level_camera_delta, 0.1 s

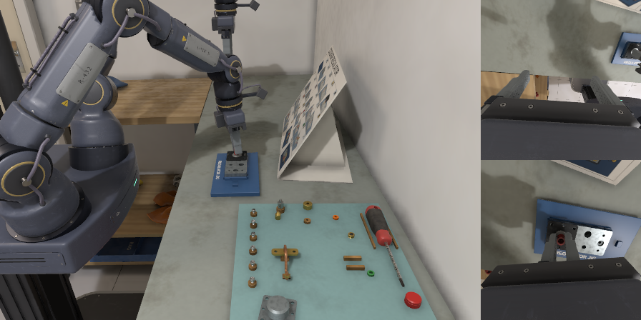R -26 443 901, 10 99 2, 24 0 -97, 14. L -48 249 1178, 0 100 0, -2 0 -100, 110. Base. Camera 1350, -2 47 88, 100 4 0

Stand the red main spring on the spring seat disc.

R500502500500500500494 B500500500
